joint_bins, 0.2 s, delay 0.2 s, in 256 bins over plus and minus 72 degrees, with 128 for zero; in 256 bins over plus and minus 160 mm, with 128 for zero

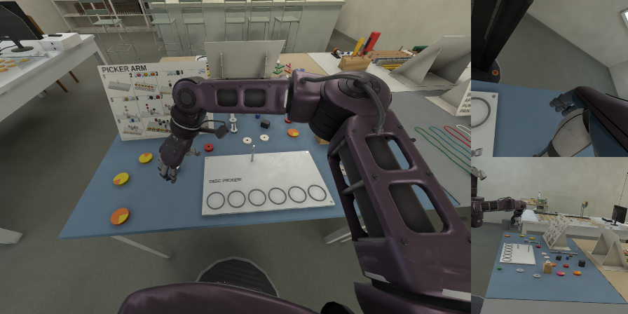R joints 102 -4 -95 88 122 -64 -70, 350 198 162, 25 8 -96, -86 48 -19, 81, tips 13 -10 103, 18 89 104, 3 90 105, -11 90 102, -24 88 86. Torso joints 639. Base. Camera 126 14 514, 62 12 -78, 19 -98 0

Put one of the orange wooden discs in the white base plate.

127 128 128 127 135 125 128 255 128 128 128 128 128 128 128 128 128 128 128 128 128 128 128 128 128 128 128
